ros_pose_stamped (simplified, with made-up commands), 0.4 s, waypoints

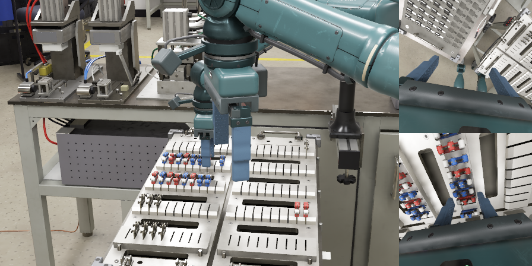R 453 -458 832, 0 0 -100, -32 -95 0, 50. L 530 174 1118, 0 0 -100, 0 -100 0, 110. Base. Camera 681 889 1432, -14 -92 -37, -99 16 -2
right_pose: {position: {x: 0.4528, y: -0.4582, z: 0.8324}, orientation: {x: -0.987, y: 0.163, z: 0.001, w: 0.000}}
right_gripper: {position: 0.0501}
left_pose: {position: {x: 0.5304, y: 0.1741, z: 1.1182}, orientation: {x: 1.000, y: 0.000, z: 0.000, w: 0.000}}
left_gripper: {position: 0.1100}
base: {forward: 0.0000, left: 0.0000, turn_left: 0.000}

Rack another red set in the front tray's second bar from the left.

right_pose: {position: {x: 0.4528, y: -0.4582, z: 0.8328}, orientation: {x: -0.987, y: 0.163, z: -0.002, w: 0.000}}
right_gripper: {position: 0.0005}
base: {forward: -0.0004, left: -0.0003, turn_left: 0.000}
